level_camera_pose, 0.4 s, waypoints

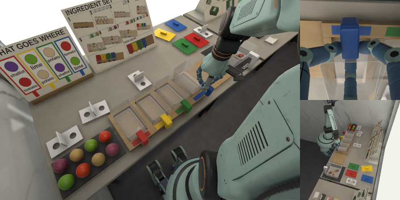R 232 441 363, -1 100 1, -99 -1 -16, 18, tips 0 -19 146, 17 10 146, -11 7 144. Base. Head -29 57. Camera 528, 0 84 54, 100 0 0
R558610341499600501401499484018t500500500i500500500m500500500 B500500500 E500500

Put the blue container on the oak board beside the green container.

R558613341500600500401500487017t501529483i466474471m524485481
